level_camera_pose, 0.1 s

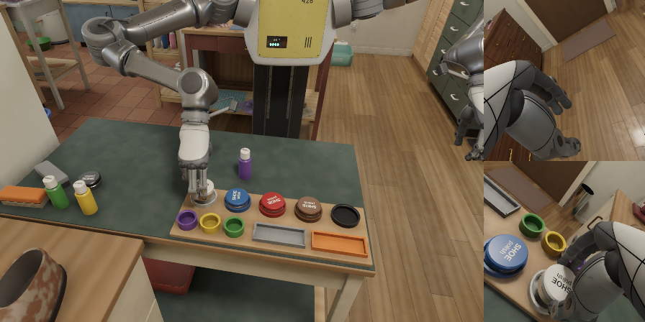R -94 519 549, 0 100 -2, -6 -2 -100, 48, tips 14 20 134, 26 84 136, 7 84 135, -11 46 60. L 553 454 615, 0 100 0, -6 0 100, 42, tips 14 -21 135, 25 -80 135, 7 -80 135, -12 -81 131. Base. Camera 1376, 0 63 78, 100 0 0
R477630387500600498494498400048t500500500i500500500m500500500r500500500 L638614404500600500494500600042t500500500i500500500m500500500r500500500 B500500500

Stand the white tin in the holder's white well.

R477631387499600498494498400034t501520496i499489499m500490498r500499501 L638614404500600500494500600043i500501500r500499500
